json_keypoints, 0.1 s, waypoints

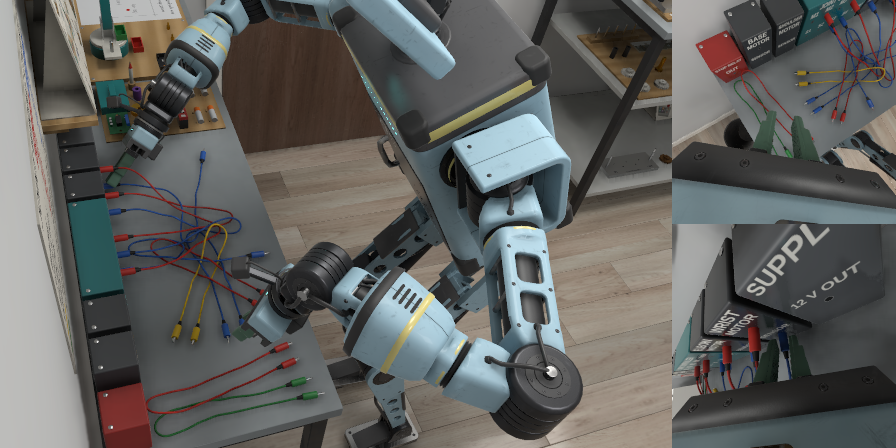R 610 -232 41, 66 43 -62, -1 -82 -57, 16. L 470 278 182, 36 -33 -87, -67 -74 0, 23. Base. Camera 668 898 1110, -32 -62 -72, -94 33 13
{"right": {"points": [530.8, -282.9, 115.1, 610.1, -217.2, 51.0, 609.9, -246.5, 30.7]}, "left": {"points": [426.3, 317.0, 286.1, 455.6, 261.7, 181.5, 484.5, 293.3, 181.6]}, "base": [0.0, 0.0, 0.000]}

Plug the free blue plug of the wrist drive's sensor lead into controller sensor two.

{"right": {"points": [519.8, -297.1, 134.0, 598.0, -230.5, 69.4, 597.9, -259.8, 49.0]}, "left": {"points": [425.7, 316.6, 286.5, 455.3, 261.2, 182.0, 484.3, 292.7, 182.3]}, "base": [0.2, 0.0, 0.000]}
